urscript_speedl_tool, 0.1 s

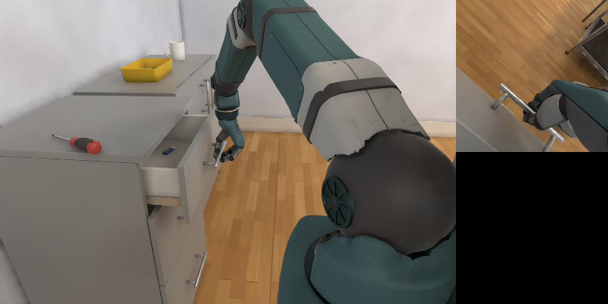R -45 451 877, -59 80 11, 79 60 -13, 0, tips 15 41 124, 21 50 125, 5 47 123. Camera 492, -2 45 89, 100 4 0

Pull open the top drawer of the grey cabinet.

speedl(in_tool([0.000, 0.172, -0.130, 0.00, 0.00, 0.00]), a=5)
rq_move(255)
set_thumb([0.000, 0.000, 0.000])
set_index([0.000, 0.000, 0.000])
set_middle([0.000, 0.000, 0.000])
